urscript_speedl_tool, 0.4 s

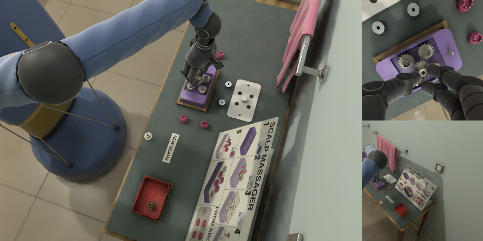R 1 1016 582, -12 99 -4, -75 -12 -65, 3, tips 0 -14 176, 15 15 179, -15 8 176. Camera 1114, -5 93 37, 100 5 0

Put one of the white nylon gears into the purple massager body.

speedl(in_tool([0.001, -0.003, 0.008, 0.00, 0.00, 0.00]), a=5)
rq_move(255)
set_thumb([0.000, 0.000, 0.000])
set_index([0.000, 0.000, 0.000])
set_middle([0.000, 0.000, 0.000])
